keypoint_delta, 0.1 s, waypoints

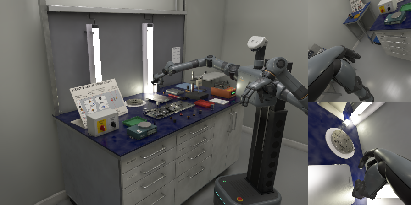R 30 588 2270, -9 96 26, -99 -7 -10, 18, tips 17 23 108, 26 70 109, 6 44 75, -13 40 66. L 510 406 1233, 0 100 0, 97 0 25, 96, tips 17 13 122, 29 -106 123, 6 -107 125, -18 -107 121. Base. Camera 733, 0 32 95, 100 0 0

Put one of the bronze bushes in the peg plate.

R487526542506489530506487542t500499500i500500500m500500500r500500500 L500501501 B500500501
